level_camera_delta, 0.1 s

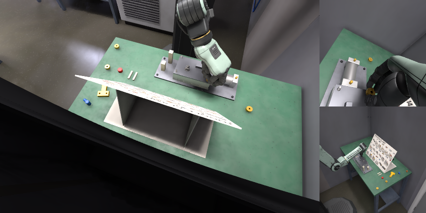R 193 507 347, 2 100 -2, 72 -3 -69, 14, tips 20 39 148, 31 72 149, 7 73 149, -13 52 68. Base. Camera 1405, -1 92 40, 100 1 0

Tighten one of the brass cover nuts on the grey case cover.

R500499499500502500486t501513496i499492498m500493497r500499500 B500500500
